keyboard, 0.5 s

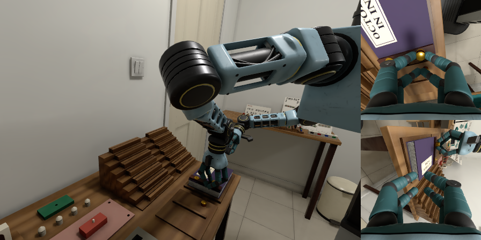R 256 364 785, -56 47 -68, -30 -88 -36, 12, tips 18 -14 131, 19 14 131, -19 14 131, -19 -14 131. L 147 392 542, 0 100 0, 68 0 -74, 12, tips 19 14 130, 19 -15 131, -19 -6 127, -19 6 128. Base. Camera 454, 2 28 96, 100 -8 0

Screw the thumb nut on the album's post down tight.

L> a2 f1 w12 e39 x12 thumb 0 1 1 index 0 -1 0 middle 0 -1 1 ring 0 2 1
